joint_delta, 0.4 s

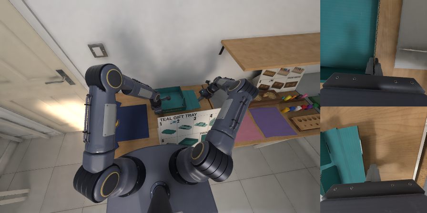R joints 37 66 6 52 -1 65 -35, 540 -418 29, -1 42 -91, 2 -91 -42, 0. L joints -24 63 2 93 -20 28 -45, 443 -71 77, 0 -21 -98, -100 -2 1, 2. Torso joints 589. Base. Head -8 58. Camera 42 -12 808, 52 -7 -85, -14 -99 0

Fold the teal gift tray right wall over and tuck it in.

R498496500512500492502501 L502511498496498491500498 B500500500 E500500
